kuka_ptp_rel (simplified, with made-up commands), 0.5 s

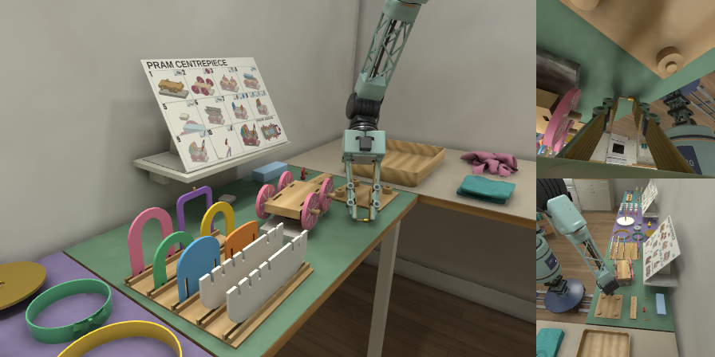R joints 26 60 98 25 60 14, 645 -163 30, -32 56 -76, -87 -50 0, 35. Torso joints 192. Base. Camera 302 731 462, 57 -75 -34, -80 -61 0

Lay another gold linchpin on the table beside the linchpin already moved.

GRIP(48.1)
